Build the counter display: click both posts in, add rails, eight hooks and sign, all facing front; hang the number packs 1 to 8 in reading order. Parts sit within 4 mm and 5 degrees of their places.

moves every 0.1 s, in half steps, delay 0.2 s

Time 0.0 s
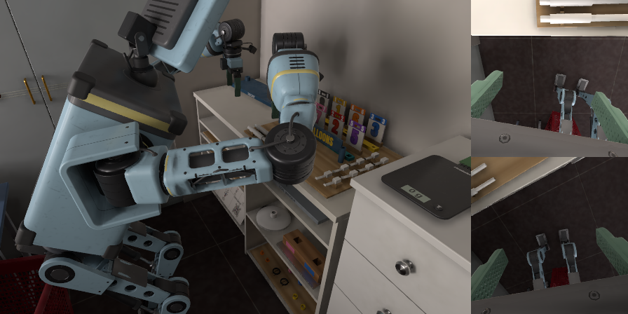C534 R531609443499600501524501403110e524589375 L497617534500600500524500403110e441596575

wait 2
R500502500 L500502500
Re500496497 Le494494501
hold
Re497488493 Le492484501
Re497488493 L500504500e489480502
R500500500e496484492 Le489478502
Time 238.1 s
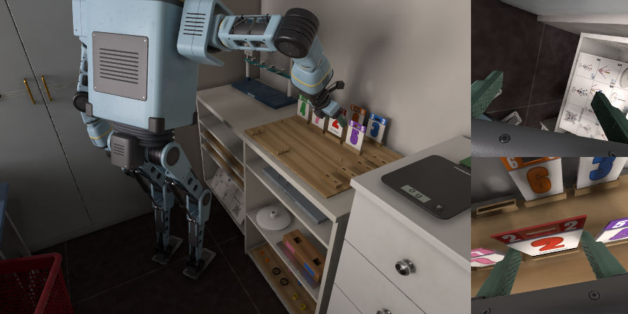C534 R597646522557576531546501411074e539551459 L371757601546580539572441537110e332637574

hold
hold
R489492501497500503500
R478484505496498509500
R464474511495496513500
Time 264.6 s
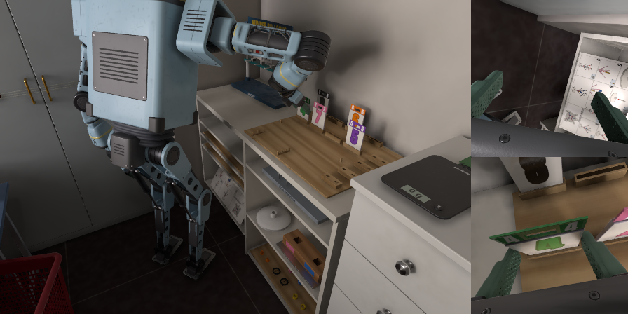C534 R574654566557577530547500412074e557570487 L370757601546580539572441537110e333637574

R500492500500500500490
R500484500
R500480500
R500478500
R502476501
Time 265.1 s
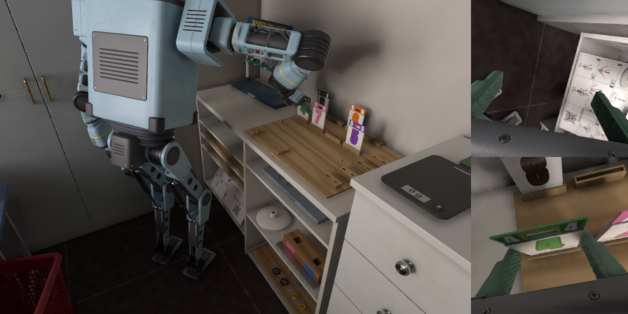C534 R574651566557577530547500412074e557568486 L371757601546580539572441537110e333637574

R502476501
R500484500
hold
hold
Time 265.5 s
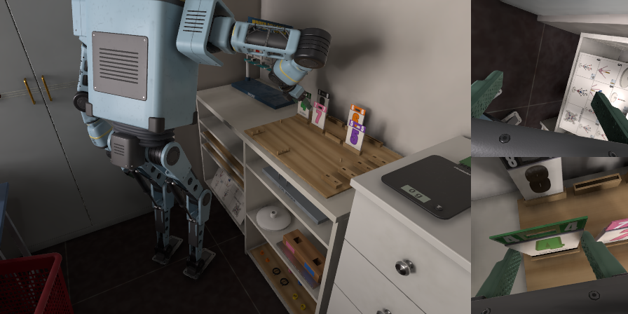C534 R574647566556577530547500412074e557567485 L371757601546580539572441537110e333637574

hold
R496494509499500502500
R491486520497500505500
R484478531494498507500
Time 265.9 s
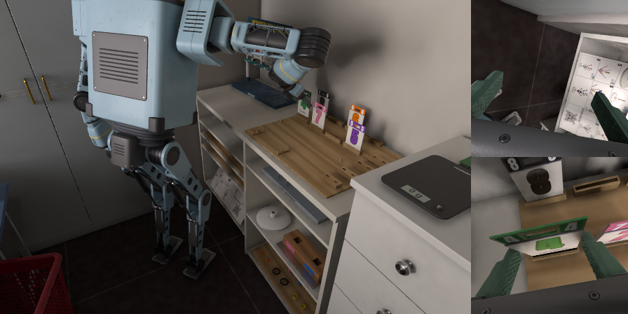C534 R574646566556577530547500412074e556566484 L371757601546580539572441537110e333637574

R479472540494498507500
R475464549496498509500
R468456558496498509500e515506547
R463448563494498509500e517500562
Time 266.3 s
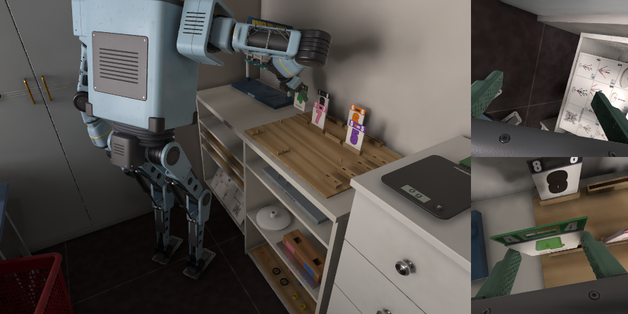C534 R569639576551581528548500412074e559568490 L371757601546580539572441537110e333637574

R458444567494498507500e517500569
R455442569496498507500e512506571
R456440567497498505500e509502575
R454440566497498505500
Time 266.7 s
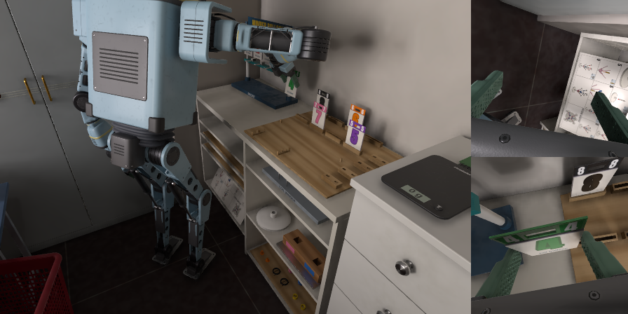C534 R560627590545585525550500413074e562569505 L370757601546580539572441537110e333637574

R453442568498498506500
R453440568498498506500
R456440567496498507500
R456442567496498507500
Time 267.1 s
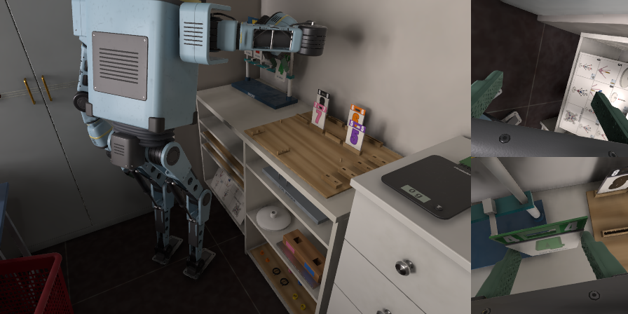C534 R550614605541588525551500414074e562568523 L371757601546580539572441537110e333637574

R459446564497498505500e486476579
R463452556499498504500e484474568
R469458548499498504500
R476466537
